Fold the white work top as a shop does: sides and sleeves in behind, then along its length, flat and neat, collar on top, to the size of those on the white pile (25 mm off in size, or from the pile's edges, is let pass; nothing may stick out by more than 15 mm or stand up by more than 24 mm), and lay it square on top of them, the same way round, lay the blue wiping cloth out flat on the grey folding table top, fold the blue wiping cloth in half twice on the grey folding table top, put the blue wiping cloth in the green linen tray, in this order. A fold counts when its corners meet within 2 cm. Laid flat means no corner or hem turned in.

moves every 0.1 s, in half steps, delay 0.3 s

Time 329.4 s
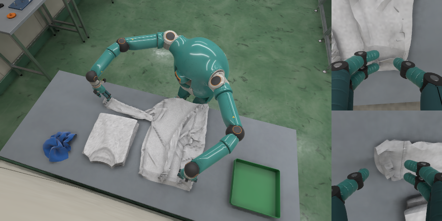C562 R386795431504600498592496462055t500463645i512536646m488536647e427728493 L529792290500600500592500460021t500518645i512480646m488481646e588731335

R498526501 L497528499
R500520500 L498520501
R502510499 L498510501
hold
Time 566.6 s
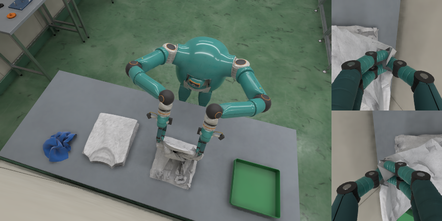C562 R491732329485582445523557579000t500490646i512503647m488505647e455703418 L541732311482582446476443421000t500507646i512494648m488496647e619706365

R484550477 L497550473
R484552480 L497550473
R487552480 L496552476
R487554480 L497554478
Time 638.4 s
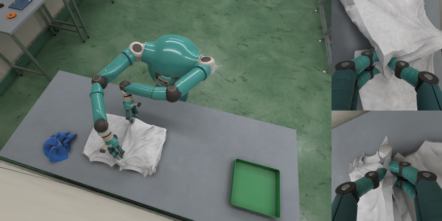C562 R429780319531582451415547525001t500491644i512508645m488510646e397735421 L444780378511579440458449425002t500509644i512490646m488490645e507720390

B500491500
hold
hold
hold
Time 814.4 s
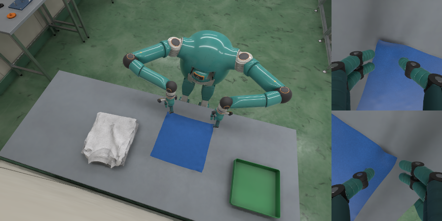C562 R505790404496600491475508597039t500472646i512527647m488527647e445720449 L581790378493600494495493400038t500528646i512473647m488473647e658717385

R502502499504538495500 L497498499501518497500m500499500
R502500499503538498500 L497498499499518496500
R503500498503536498500 L498500501501518494500
R503500498501528497500 L498500501502514496500
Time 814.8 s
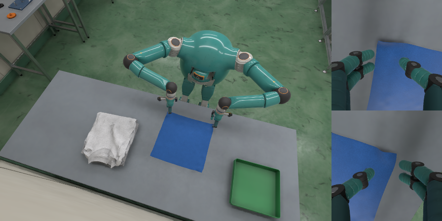C562 R506790404498600494502506600039t500472646i512527647m488527647e446720448 L580790378496600496482495402039t500529646i512473647m488473647e656717384

R502500499501520497500 L500500500501510497500
R500500500502510499500 L500500500
hold
R500500500500500500500
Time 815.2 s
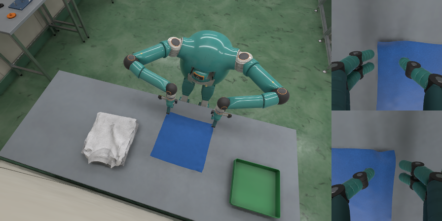C562 R507790403499600496528504596039t500472646i512527647m488527647e446721447 L580789378498600497470496405039t500529646i512472647m488472647e654717384

R500500500
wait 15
R500508500 L500508500m500501500
R500518500t500501500i500499500m500499500 L500518500t500499500i500501500
R498530501502500499500t500505499i500496499m500496499 L498528501502500499500t500495499i500504499m500503499
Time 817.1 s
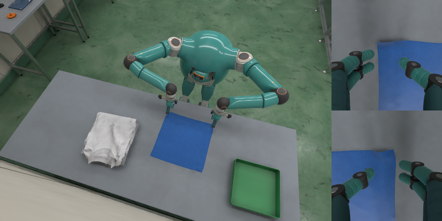C562 R507790403499600497532503595039t500472646i512527647m488527647e446721447 L580789378499600496468496405039t500529646i512472647m488472647e654717383

R499536503t500503500i500497500m500497500 L498536501503500501500t500497500i500503500m500503500
R500538500503498501500t500506499i500496499m500495499 L500538500503500501500t500495498i500504499m500504499e493512497
R500536500t500501500i500499500m500499500 L500536500502498499500t500499500i500502500m500502500
R497530499502500499500 L500530500t500496499i500503499m500502499
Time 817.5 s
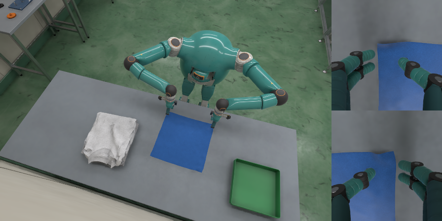C562 R506795404499600498532502595034t500474645i512525646m488525646e446723447 L580794378499600497468497405035t500526645i512474647m488474646e653719383

R498530504 L499530503t500501501i500500501m500500501
R500520500 L500520500m500500501
R500518500 L500518500
R499512498 L500512500
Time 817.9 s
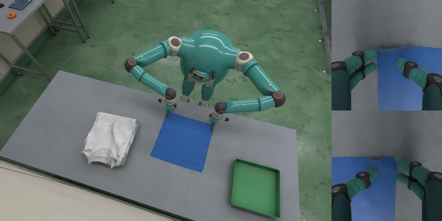C562 R506802404500600499532501595030t500476645i512524646m488523646e447726446 L580801379500600498469499405029t500523645i512477646m488477646e652722382

R499508498 L499508498
hold
Li500500499
Rt500498501
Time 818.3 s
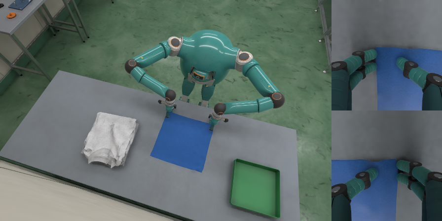C562 R506805404500600499532501595030t500477645i512524646m488524646e447728446 L580804379500600498469498405031t500524646i512476647m488476647e651725382

hold
Rt500500501i500498501m500498501 Lt500499500
R499506498502500499500t500503500i500498500m500498500 L499502498503500501500t500495499i500503500m500504499
R499506498504500499500t500508498i500494499m500494499 L499504498504500499500t500491497i500506499m500507498
Rt500513496i500490497m500490497 Lt500487495i500510497m500510497
Rt500514495i500489496m500488496 L501502497t500487495i500511497m500511497
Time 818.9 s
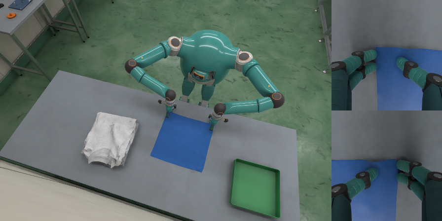C562 R506805404500600499532501595029t500477645i512523647m488523647e447728446 L580805379500600499468499405031t500524646i512476646m488476647e651725382

R498504501502500499500i500491498
R500502500t500506499i500493499m500494499 Lt500494499i500506499m500506499
Rt500502500i500497500 Lm500504500
Rt500501501i500498500 Li500503500m500503500
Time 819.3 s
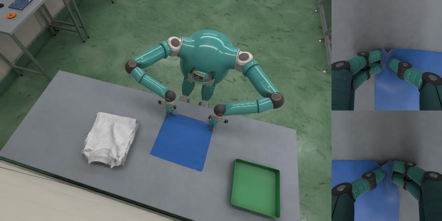C562 R506805403500600501532499595005t500490641i512513643m488513643e447729445 L580805378500600501468501405006t500510641i512487644m488487644e651725381

Rt500500501i500499501m500499501 Lt500498500
Rm500499501 Lt500497500i500503500m500503500
Rt500503500i500497500m500496500 L499500498t500496499i500504499m500504499
R499502498t500505499i500496499m500495499 Lt500495499i500505499m500505499
Rt500506498i500494498m500494498 Lt500494498m500505498
R499502498 Li500505499m500506498
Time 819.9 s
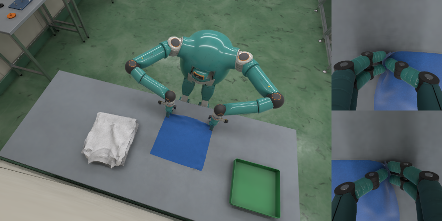C562 R506805403500600501532499595000t500493641i512509644m488509644e447729445 L580805378500600500468500405000t500506641i512491644m488492644e651725381

Rt500506498m500494498 Li500506498
Ri500494498m500493498 L499500498t500493497m500507498
Rt500507497 Li500506498
R501502497i500493497m500492497
Rt500508497 L501502497
Lt500492497i500507498
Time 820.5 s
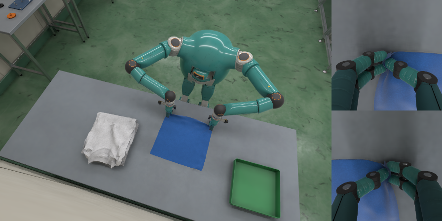C562 R506805403500600501532499595000t500495642i512508645m488508645e447729445 L579805378500600500468500405000t500506642i512493644m488492644e651725381

hold
Ri500492497 Li500507497m500507497
Rm500491497 Lt500492496m500508497
Li500508497
Rt500508496
R499504498
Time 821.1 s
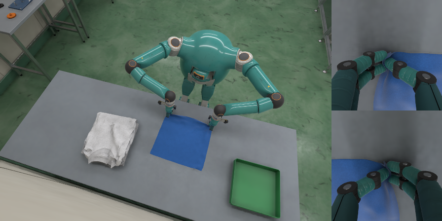C562 R506805403500600501532499595000t500495643i512508645m488508645e447729445 L580805378500600500468500405000t500505643i512493645m488493645e651725381

Lt500491496
hold
hold
hold
Lm500509497
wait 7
R497496495 L498496494502500499500
R494488487502500499500 L495488486
R493478478 L491478480502500499500
R492472477504500499500 L489472476504500499500
R490470475 L488468475
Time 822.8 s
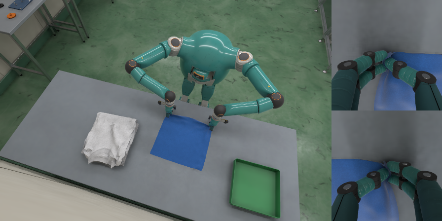C562 R506805402500600501532499595000t500495643i512508645m488508645e447729445 L579804377500600501468501405000t500505643i512493645m488493645e651725381

R489470473503500501500 L489468473502502499500
R491470472502502499500 L489470473502502499500
R491470472503502498500 L489472473503500498500
R489470473i500491497 L488470472
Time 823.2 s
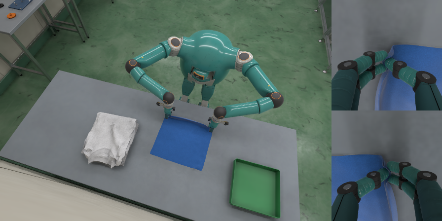C562 R504799397501600504532496595000t500495643i512508645m488508645e448727444 L577798372501600503468503405000t500505643i512493645m488493645e649723381

R488470472503500501500 L490470471503500501500
R488472472503500501500t500509496e511482488 L490472471
R488474472m500491496 L487474470502500499500e479488497
R488472472502500499500 L487472470
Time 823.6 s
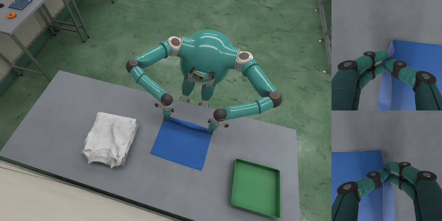C562 R502792391502600506533494594000t500495643i512508645m488508645e450724442 L575791366502600505468505405000t500505643i512493645m488493645e646721380

R490470471 L487470470502500499500
R491478472 L490480471
R490474471 L489474469
R490480475503500501500 L490478475500500500500
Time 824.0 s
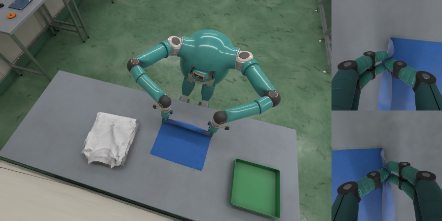C562 R499786385502600507533492594000t500495643i512507646m488508646e452720440 L572785359502600507468507406000t500505643i512493645m488493646e642718380

R492484484 L493486483
R497492492500500500500 L498494489
hold
hold
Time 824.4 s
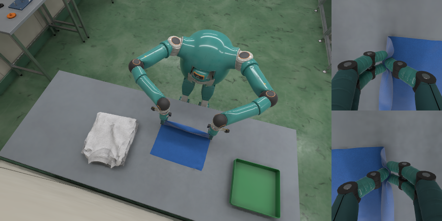C562 R497781379502600509532491594000t500495643i512507646m488508646e455719437 L570781353502600508468508406000t500505643i512493645m488493646e637717379

hold
hold
hold
hold
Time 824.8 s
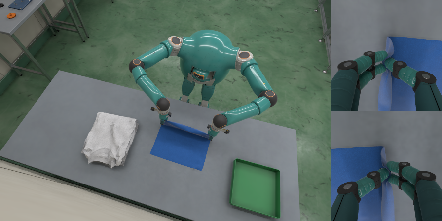C562 R497780379502600508532491594000t500495643i512507646m488508646e456719437 L570780353502600508468508406000t500505643i512493645m488493646e637717379

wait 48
B501500500
B510499500
L500500500 B524499500
B539498500
B548497500
B548497500
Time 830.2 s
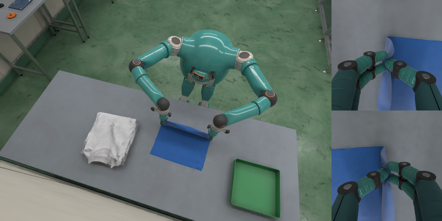C562 R497780378502600508533492594000t500495643i512507646m488508646e455719436 L570780352502600507468508406000t500505643i512493645m488493646e636717378

L498500501502500499500 B539498500
B524499500
hold
hold
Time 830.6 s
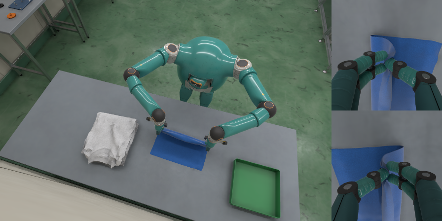C562 R490781360502600509533491594000t500495643i512507646m488508646e449719418 L563781333502600508468508406000t500505643i512493645m488493646e630717360

hold
hold
L499502496
hold
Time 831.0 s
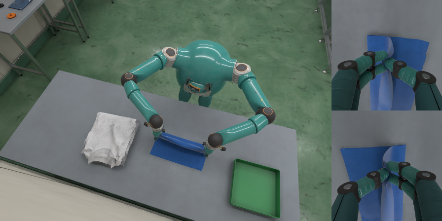C562 R488780354502600509533491594000t500495643i512507646m488508646e447719412 L561780328503600508468509406000t500505643i512493645m488493646e627717354

hold
hold
hold
hold
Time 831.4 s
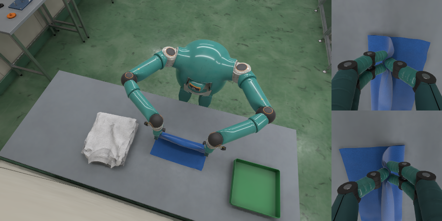C562 R488781354502600509533491594000t500495643i512507646m488508646e447719413 L561780328503600508468509406000t500505643i512493645m488493646e627717355

hold
hold
hold
hold
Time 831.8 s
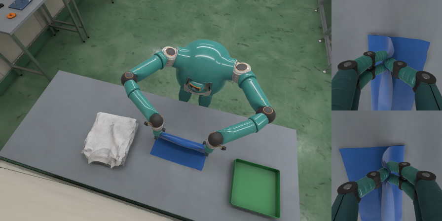C562 R488780355502600508533491594000t500495643i512507646m488508646e447719413 L561780329503600508468509406000t500505643i512493645m488493646e627717355

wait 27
R497504495502500499500 L498504494502500499500
R494510487 L495510489504500499500
R490518482504500499500 L492518481506500498500
R487520477506500498500 L492522477506500498500
R489522476508500497500 L490524475506500498500
R489522476508500497500 L489524476506500498500
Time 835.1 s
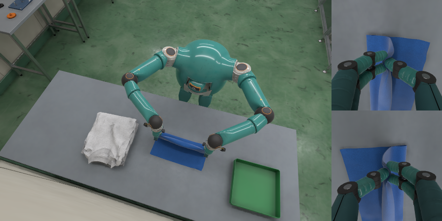C562 R487782353503600510533490594000t500495643i512507646m488508646e447720412 L561781327503599510468511406000t500505643i512493645m488493646e626718354

R487524477506498498500 L490526478506500498500
R488526479504500499500 L491528480504500499500
R488528479504500499500 L491528480504500499500
R491528480504500499500 L491528480503500498500
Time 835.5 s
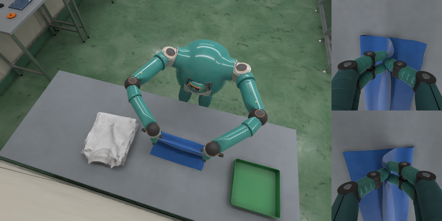C562 R485787348505599515532484593000t500495643i512507646m488508646e451723408 L558787322504599515468516407000t500505643i512493645m488493646e619722353

R491528480504500499500 L491528480503500498500
R491530480504500499500 L491528480504500499500
R489530481503500498500 L491530480504500499500
R490528482503500498500 L492530481503500498500
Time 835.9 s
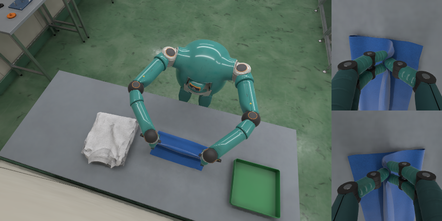C562 R482792344506598519532480593000t500495643i512508646m488508646e456727403 L557793317506598519468520407000t500505643i512493645m488493646e612727353

R493522486 L493522486
R495516489503500501500 L495516489502500499500
R497508495
hold
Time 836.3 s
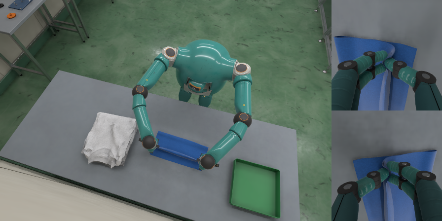C562 R480799340507597522532476592000t500495643i512508646m488508646e461732400 L555799313506597522469523408000t500505643i512493645m488493646e603732354

hold
hold
hold
hold
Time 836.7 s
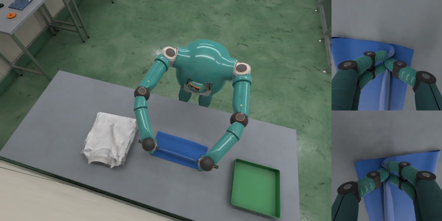C562 R480800339507597523532476592000t500495643i512508646m488508646e464733398 L554800312507597523469524408000t500505643i512493645m488493646e599734355

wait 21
R501502497497500499500 L500502500498500501500t500491496
R501502497494500502500t500503498i500497498m500496498 L500502500496500501500t500497499i500503499m500503499
R499502498494500502500t500494501i500503500m500503500 L500502500494500502500t500506501i500496500m500496500
R499502498494500502500t500491502i500506501m500506501 L500502500494500502500t500509502i500494501m500494501
R498502497494500502500t500486503i500511501m500511501 L499502498494500502500t500514502i500489501m500489501
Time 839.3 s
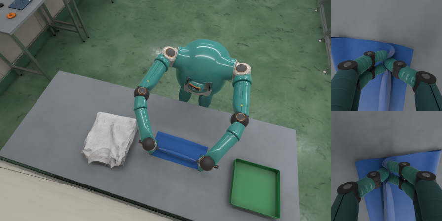C562 R480800338507597522532477592000t500495643i512508646m488508646e464733398 L554800312506597522468523408000t500505643i512493645m488493646e600734355

R498500494492500503500t500492502i500507501m500506501 L499500496492500503500t500507502i500494501m500494501
R497498492492500503500t500492501i500508501m500508501 L498498494492500503500t500508500i500492500m500492500
R497498492492500503500t500496500i500504500m500504500 L499498491492500503500t500504500i500496500m500496500
R496498491492500503500t500494500i500506500m500507500 L498498489492500503500t500507500i500493500m500493500
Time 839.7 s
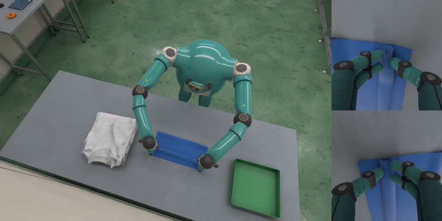C562 R480801338505598517532482593014t500484645i512515646m488515646e461733400 L554801312505598517468518407014t500516645i512485646m488485646e603733354

R495496489492500503500t500497500i500503500m500503500 L498496489492500503500t500504500i500496500m500496500
R494494487491500501500t500495500i500505500m500505500 L497494488492500503500t500505500i500494500m500495500
R495494486489500502500 L499494484491500504500m500496500
R494492487491500504500t500496500i500505500m500505500 L498492482491500504500t500504500i500496500m500496500
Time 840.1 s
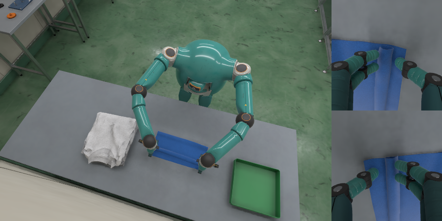C562 R479800336503599512532488594027t500477646i512521647m488522647e460732401 L554800310503599511468512406027t500523645i512479646m488479647e606732354

R494488487491500504500t500497500 L497488485489500502500t500503500i500497500m500497500
R494484487492500503500 L497484488489500502500
R496482491494500502500 L499482491492500503500
R497478492494500502500t500499500 L498478494495500503500m500499500
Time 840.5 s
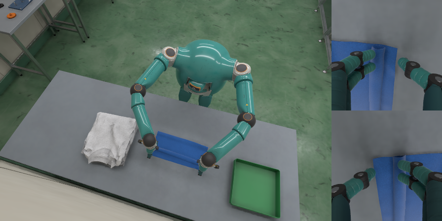C562 R478799333501600505533495594036t500473646i512526647m488526647e459731401 L553799307501600505468505405037t500528645i512474646m488474647e607730353

R497474495494500502500 L498474494496500501500
R497472495494500502500 L498472494496500501500
R498474497496500501500 L499476496496500501500
R499484498 L501484497
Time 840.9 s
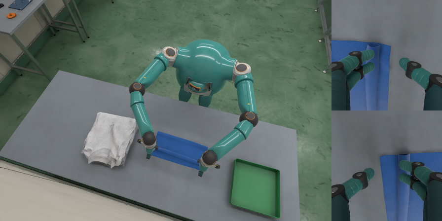C562 R477794330499600500533501595039t500471646i512528647m488528647e458729402 L553794305499600499468499405039t500529645i512472646m488472647e610728353

hold
hold
hold
R503498501500508500500t500499500i500502500m500502500 L499500503500508500500t500502500i500498500m500498500
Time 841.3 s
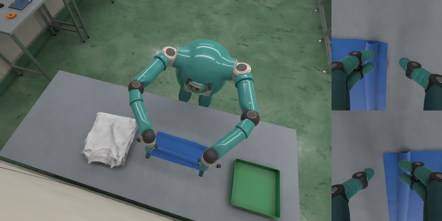C562 R476790330499600497533503594040t500471646i512528647m488528647e456726403 L553790304499600497468497405040t500529645i512472646m488472647e610725353

R507498503500516500500t500496500i500504500m500504500 L499498506500518500500t500504500i500496500m500496500
R512496507500526500500i500504500m500504500 L498496511500528500500t500504500i500496500m500496500
R514494510502534499500t500497500i500503500m500503500 L496496515502534499500t500504500i500496500m500496500
R514494510502538499500t500496500i500504500m500504500 L497494517502536499500t500504500i500496500m500496500
R514496510502538499500 L494494516502538499500t500504500i500496500m500496500
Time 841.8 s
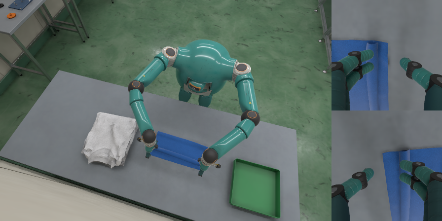C562 R477790330499600497538503592043t500470646i512529647m488529647e456726403 L553790304499600497462497408043t500531645i512471647m488470647e611725353

R515496512502538499500t500494500i500506500m500506500 L496494515502538499500t500505500i500495500m500495500
R515494512502538499500t500497500i500504500m500504500 L494494516502538499500
R514494510502538499500t500494500i500506500m500506500 L494494516502538499500t500505500i500494500m500495500
R516496509502538499500t500497500i500504500m500504500 L495496518502538499500i500496500
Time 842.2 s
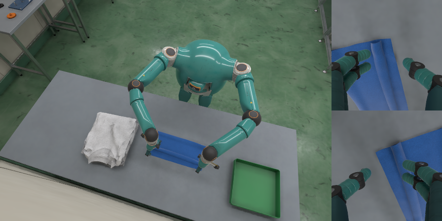C562 R480789332499600498561502579051t500465646i512533647m488534647e456725404 L552789307499600498439498421052t500535645i512466646m488466647e612724353

R517498510502538499500t500494500i500506500m500506500 L498500518502538499500t500505500i500494500m500494500
R516502513502538499500t500496500i500504500m500504500 L498502518502538499500i500496500m500496500
R516506513502538499500t500495500i500505500m500505500 L495506521502538499500t500504500i500496500m500495500
R517510515500538500500t500496500e495494503 L493510522500538500500t500504500i500497500
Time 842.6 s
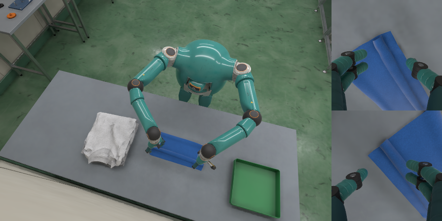C562 R483788334499600499581501559063t500460646i512539647m488539647e456724404 L550788311499600499419499442063t500541645i512460647m488461647e613724353

R518512517500538500500t500496500i500504500m500504500 L494514523500538500500t500504500i500496500m500496500e507500500
R518514517500538500500t500496500i500504500m500504500 L495514525500538500500t500504500i500496500m500497500
R520514515499538498500 L494512523500536500500t500503500m500497500
R518522517502538499500t500496500i500504500m500504500 L495520525502536499500t500504500i500496500m500496500
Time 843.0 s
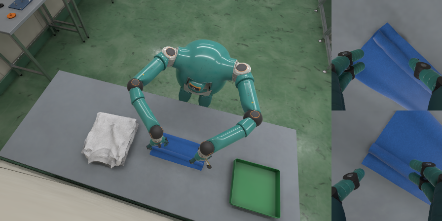C562 R487789337500600500594500533073t500454646i512544647m488545647e455723404 L550789315500600500406500467073t500545645i512456647m488456647e614725353

R517516515500538500500 L494516523500538500500
R518516517500538500500t500497500i500504500m500504500 L494516523501538502500t500503500i500497500m500497500
R518516517500538500500 L496516522501538502500t500502500i500497500m500497500
R519514514500536500500t500498500 L496516522500536500500t500503500i500497500m500497500
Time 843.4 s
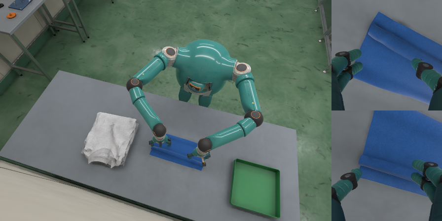C562 R491792341500600500600500505081t500450646i512548647m488548647e454723405 L548792321500600500400500494081t500550645i512452647m488452647e615725353

R516512513500530500500 L495512518500530500500t500502500
R509510510500522500500i500501500m500501500 L497510514500522500500
R503506505 L497504507500512500500
R501502502 L501502502
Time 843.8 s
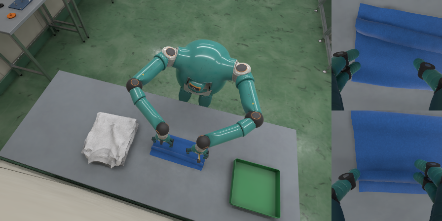C562 R495796344500600500597500477088t500447646i512552647m488552647e454724405 L547796326500600500403500523087t500553645i512448647m488448647e616727353

L500500500
hold
hold
R499504498 L499504498
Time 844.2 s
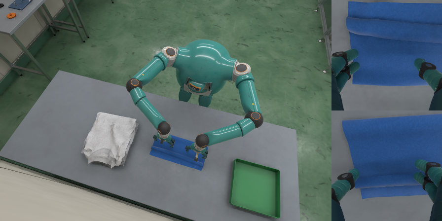C562 R496797346500600500595500468089t500447646i512552647m488553647e454724405 L547797327500600500406500533089t500554645i512447647m488447647e616728353

R498510497 L499510496
R498518494 L498518494
R498522494 L497522492
R497520492 L497520492
R497516488 L495516489
